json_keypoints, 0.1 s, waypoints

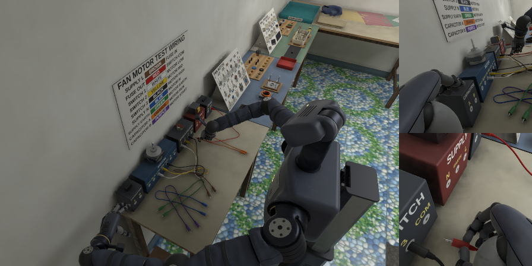R 570 -411 27, 43 22 -87, -7 -96 -27, 1, tips 17 34 107, 19 55 108, 6 44 67, -10 41 60, -21 40 54. L 638 243 153, -16 -58 -80, -44 76 -47, 96, tips 15 12 123, 21 -106 124, 4 -106 125, -13 -107 122, -28 -104 102. Camera 188 613 1166, 25 -67 -70, -93 -37 1
{"right": {"points": [517.6, -436.8, 131.6, 570.5, -401.1, 29.4, 569.1, -420.9, 23.8], "thumb": [17.3, 33.9, 106.8], "index": [18.6, 55.2, 108.5], "middle": [6.3, 43.6, 67.3], "ring": [-9.9, 41.3, 60.1], "little": [-21.1, 40.4, 54.4]}, "left": {"points": [656.5, 312.5, 248.5, 611.8, 287.3, 125.4, 663.3, 198.6, 179.6], "thumb": [15.0, 12.0, 123.1], "index": [21.1, -105.7, 124.2], "middle": [4.0, -106.2, 125.3], "ring": [-12.5, -106.9, 121.5], "little": [-28.1, -104.4, 102.2]}}

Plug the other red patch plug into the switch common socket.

{"right": {"points": [529.9, -459.4, 134.7, 585.8, -413.3, 38.5, 583.8, -431.6, 30.7], "thumb": [18.7, 38.1, 104.8], "index": [19.7, 50.4, 106.1], "middle": [6.3, 43.7, 67.6], "ring": [-10.1, 41.6, 59.3], "little": [-21.6, 40.6, 52.9]}, "left": {"points": [656.8, 312.3, 248.3, 612.5, 286.5, 125.3, 664.4, 198.3, 179.8]}}
